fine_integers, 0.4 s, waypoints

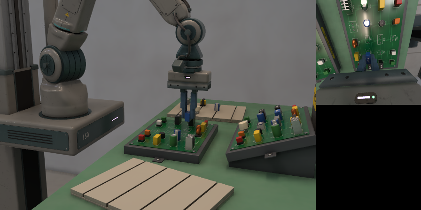R 472 -20 71, 0 0 -100, -100 1 0, 13. Camera 699 -937 327, -32 92 -24, 94 33 1
47212,-1986,7058,-22132,22283,52,1271

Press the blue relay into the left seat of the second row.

47201,-1952,4807,-22129,22285,42,0
